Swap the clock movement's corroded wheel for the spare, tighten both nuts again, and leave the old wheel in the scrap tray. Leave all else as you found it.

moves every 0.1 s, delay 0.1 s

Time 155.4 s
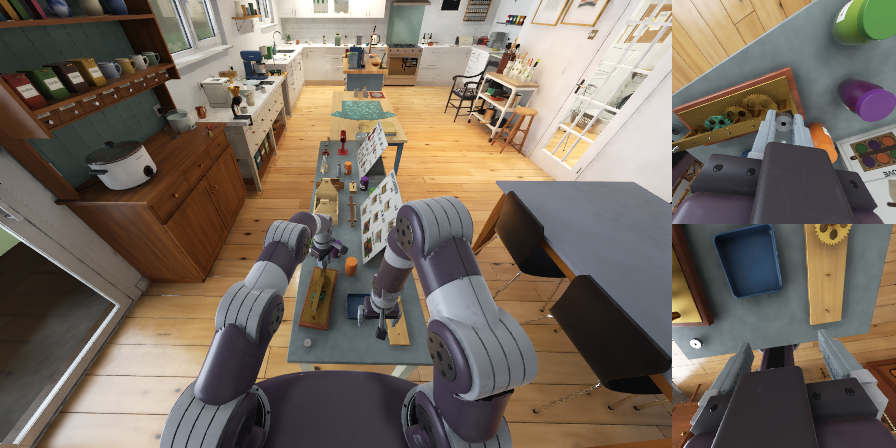C545 R534687325500600500600500500094e537561309 L488694387500600499554500584024e474596332

L500498499501443500500
L500498499501443500500
L500499499500445500500
L500499499500452500500
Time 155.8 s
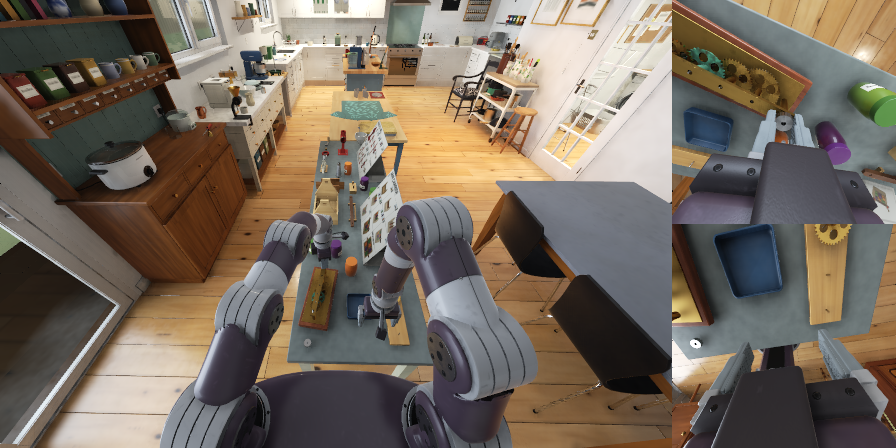C545 R534687325500600500600500500094e537561309 L488694387500600500474500597024e474596332

L500499499500463500500
L500499499500479500500
hold
hold
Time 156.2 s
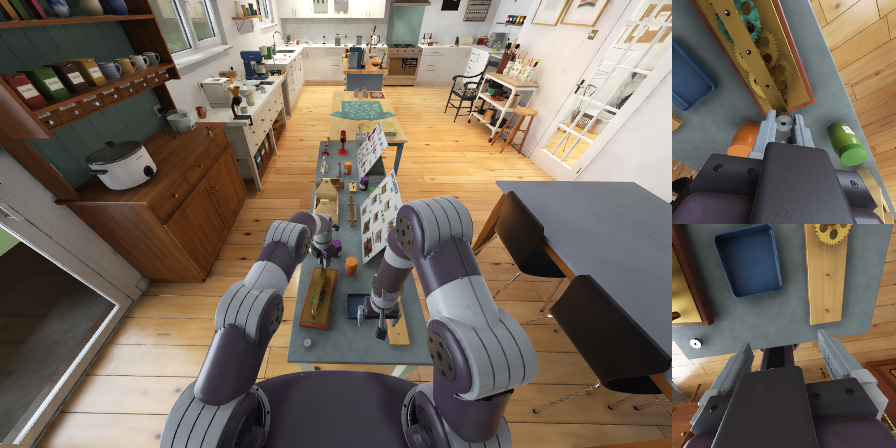C545 R534687325500600500600500500094e537561309 L488694388500600500428500569024e474596333

hold
L500499499500500500514
L500499499500500500510
hold
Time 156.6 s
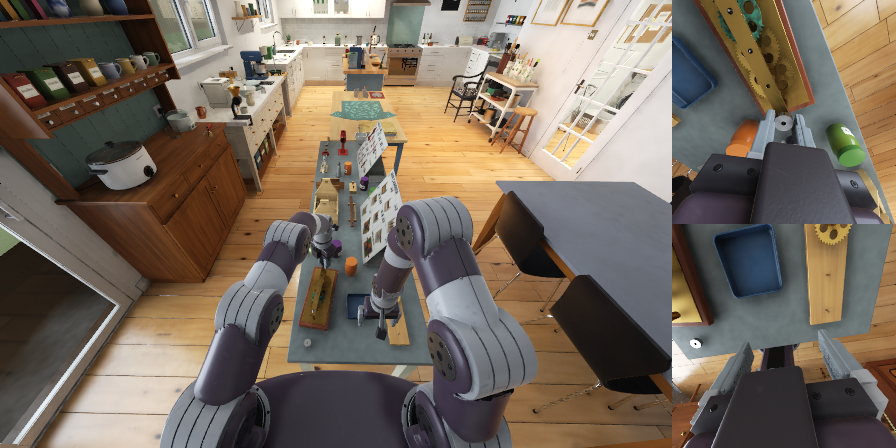C545 R533687325500600500600500500094e537561309 L488694388500600500427500569039e474596333

hold
L500499498500508500500
L500499499501521500500
L499499499501535500500
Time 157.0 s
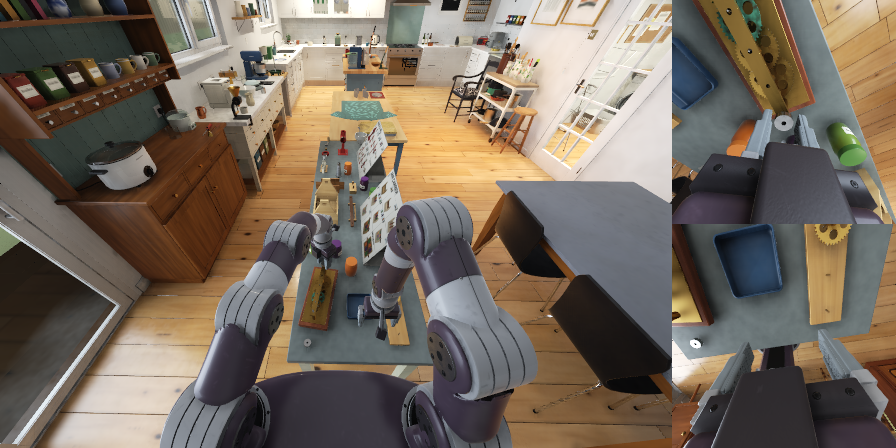C545 R533687325500600500600500500094e537561309 L488694387500600500430500572034e474596332

L499498499500547500500
L500498499500554500500
L500499499500557500500
L500499498500557500500
